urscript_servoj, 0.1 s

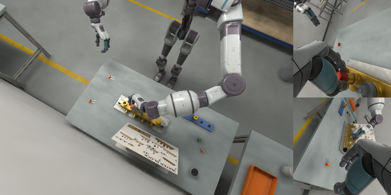R joints -2 64 13 123 86 -61 -68, 522 -398 204, 49 -9 -86, 18 98 0, 48, tips 22 24 153, 30 92 155, 6 92 154. L joints 85 37 -92 81 122 -50 -103, 737 41 124, 38 -26 -89, 51 86 -3, 20, tips 19 -38 153, 34 -77 154, 8 -79 154. Torso joints 561. Camera 925 260 1219, -26 -15 -95, -56 83 2
servoj([-0.0380, 1.1201, 0.2276, 2.1455, 1.5045, -1.0718, -1.1822]) # right
rq_move(153) # right
set_thumb([0.022, 0.024, 0.153]) # right
set_index([0.030, 0.092, 0.155]) # right
set_middle([0.006, 0.092, 0.154]) # right
servoj([1.4885, 0.6450, -1.6067, 1.4188, 2.1366, -0.8770, -1.7977]) # left
rq_move(213) # left
set_thumb([0.019, -0.038, 0.153]) # left
set_index([0.034, -0.077, 0.154]) # left
set_middle([0.008, -0.079, 0.154]) # left
set_torso([0.561])

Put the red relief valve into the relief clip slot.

servoj([-0.0282, 1.1235, 0.2256, 2.1446, 1.5070, -1.0716, -1.1803]) # right
servoj([1.4889, 0.6405, -1.6099, 1.4119, 2.1308, -0.8795, -1.7970]) # left
rq_move(245) # left
set_thumb([0.023, -0.063, 0.145]) # left
set_index([0.032, -0.065, 0.150]) # left
set_middle([0.008, -0.067, 0.149]) # left
set_torso([0.560])
